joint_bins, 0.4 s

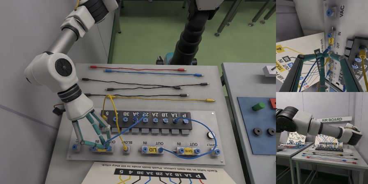R joints 47 65 -26 65 -87 67 16, 702 -507 110, 59 31 -75, -73 60 -33, 0, tips 0 -4 200, 2 4 200, -6 5 201. Torso joints 304. Base. Camera 762 -381 654, -43 0 -90, 3 100 -1

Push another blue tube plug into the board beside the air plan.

127 128 128 128 128 127 128 10 128 128 128 128 128 128 128 128 128 128 128 128 128
